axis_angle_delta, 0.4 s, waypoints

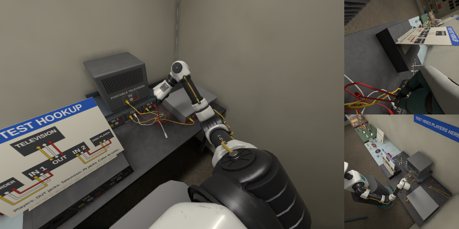R 511 -316 228, 39 6 -92, -16 99 0, 0, tips 15 43 125, 17 52 126, 7 45 63, -10 43 56, -22 42 51. Base. Head -38 45. Camera 68 -55 668, 53 -43 -73, -62 -79 1

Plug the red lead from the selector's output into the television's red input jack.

position: 1.1 -0.4 0.2; rotation: 0.20 -0.98 0.01 0.6; thumb: 0.2 2.0 -0.8; index: 0.4 -2.1 -0.9; middle: 0.0 0.0 0.1; ring: 0.0 0.0 0.0; little: 0.1 -0.1 0.0
base: 0.0 0.0 0.0
